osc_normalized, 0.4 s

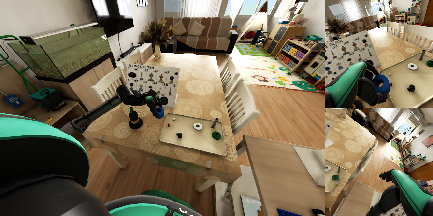R 444 -352 476, 0 0 -100, 100 0 0, 96, tips 15 -12 123, 21 106 124, 4 106 125, -13 107 122, -28 104 102. L 463 215 188, 5 -37 -93, -100 -9 -2, 33, tips 15 -13 124, 15 -78 125, 6 -45 62, -10 -43 56, -22 -42 51. Base. Head 23 42. Camera 102 32 614, 64 29 -71, 39 -92 -2

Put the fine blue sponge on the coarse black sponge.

[0.000, 0.000, 0.000, 0.000, 0.000, 0.000, -1.00, 0.000, 0.000, 0.000, 0.000, 0.000, 0.000, 0.000, 0.000, 0.000, 0.000, 0.000, 0.000, 0.000, 0.000, 0.000, -0.036, 0.565, 0.100, 0.007, -0.002, 0.181, 0.63, 0.000, 0.000, 0.000, 0.000, 0.000, 0.000, 0.000, 0.000, 0.000, 0.000, 0.000, 0.000, 0.000, 0.000, 0.000, 0.000, 0.000, 0.000, 0.000, 0.000]
